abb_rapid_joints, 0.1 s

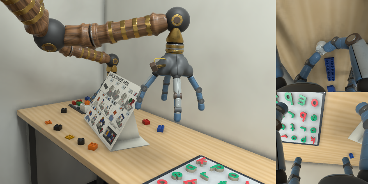R joints -73 50 77 96 -50 -103 -103, 631 26 268, 0 0 -100, 0 100 0, 195, tips 0 -110 179, 109 0 179, 0 109 179, -109 0 179. L joints -86 -45 98 61 46 -75 45, 430 784 25, 0 0 -100, -26 -97 0, 18, tips 0 18 163, 142 0 161, 0 -19 163, -142 0 161. Torso joints 583. Base. Camera 429 -851 540, 10 96 -25, 99 -9 5
T_ROB_R: MoveAbsJ [-72.9,50.4,77.1,95.5,-50.1,-103.1,-103.1], vmax, fine, tool0;
T_ROB_R: g_MoveTo 195.4;
T_ROB_R: Set_thumb [0.0,-109.6,178.9];
T_ROB_R: Set_index [109.4,0.0,179.0];
T_ROB_R: Set_middle [0.0,109.4,179.0];
T_ROB_R: Set_ring [-109.4,0.0,179.0];
T_ROB_L: MoveAbsJ [-86.3,-44.5,97.9,61.3,46.0,-74.7,45.2], vmax, fine, tool0;
T_ROB_L: g_MoveTo 17.7;
T_ROB_L: Set_thumb [0.0,18.4,163.0];
T_ROB_L: Set_index [141.7,0.2,161.5];
T_ROB_L: Set_middle [0.1,-18.9,163.0];
T_ROB_L: Set_ring [-142.5,-0.2,160.8];
Set_torso [583.3];
Set_base [0.0,0.0,0.0];

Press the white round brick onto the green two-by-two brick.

T_ROB_R: MoveAbsJ [-73.0,50.3,77.2,95.7,-50.1,-103.2,-103.1], vmax, fine, tool0;
T_ROB_L: MoveAbsJ [-82.3,-44.3,97.7,66.5,45.0,-78.1,49.8], vmax, fine, tool0;
T_ROB_L: g_MoveTo 2.7;
T_ROB_L: Set_thumb [0.0,16.5,161.1];
T_ROB_L: Set_index [139.7,0.2,163.5];
T_ROB_L: Set_middle [0.1,-15.8,161.0];
T_ROB_L: Set_ring [-139.5,-0.2,162.8];
Set_base [-0.1,0.0,0.0];
